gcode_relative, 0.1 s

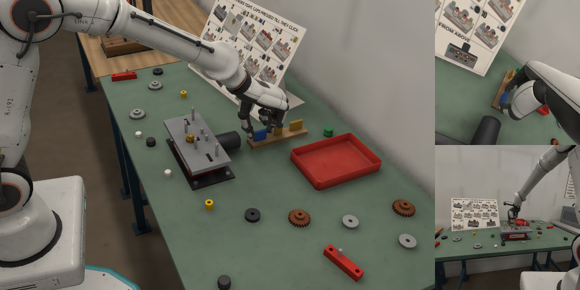R 681 197 52, 2 1 -100, 98 18 3, 19, tips 21 38 176, 22 94 178, 9 62 97, -14 57 86, -29 57 78. Base. Camera 358 -676 755, 17 75 -64, 98 -22 0

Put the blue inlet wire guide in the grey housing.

G91 G1 X0.0 Y0.0 Z0.0 A0.0 B0.0 C0.0 S3.6
M100 (middle) 0.0 -0.1 -1.1
M100 (ring) 0.1 -0.1 -1.2
M100 (little) 0.2 0.1 -1.1
